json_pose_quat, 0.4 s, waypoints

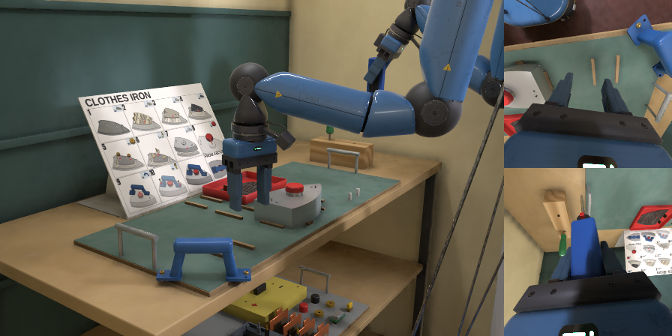R 463 -280 289, 50 9 -86, -17 99 0, 46. L 416 364 102, 0 0 -100, 31 95 0, 55. Base. Camera -165 1154 427, 57 -78 -26, -81 -59 1
{"right": {"position": [0.463, -0.280, 0.289], "rotation": [0.259, -0.083, 0.962, 0.022], "gripper": 0.046}, "left": {"position": [0.416, 0.364, 0.102], "rotation": [0.001, 0.157, 0.988, -0.002], "gripper": 0.055}, "base": [0.000, 0.000, 0.000]}

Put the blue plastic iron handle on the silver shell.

{"right": {"position": [0.463, -0.279, 0.291], "rotation": [0.261, -0.089, 0.961, 0.026], "gripper": 0.036}, "left": {"position": [0.403, 0.467, 0.102], "rotation": [0.001, -0.162, 0.987, 0.001]}}
